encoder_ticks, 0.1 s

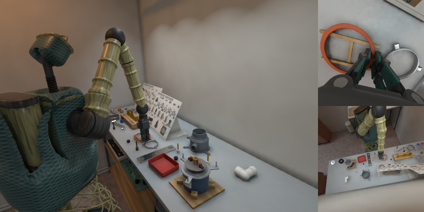R joints 145 -8 -2 137 44 -12 -10, 501 -211 23, 0 0 -100, -51 -86 0, 13. Torso joints 530. Base. Camera -473 -921 667, 82 48 -32, 49 -87 -7
3699,1956,2020,3606,2552,1917,1933,13,530,0,0,2048

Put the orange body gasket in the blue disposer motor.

3708,1950,2017,3608,2550,1907,1936,0,530,0,0,2048
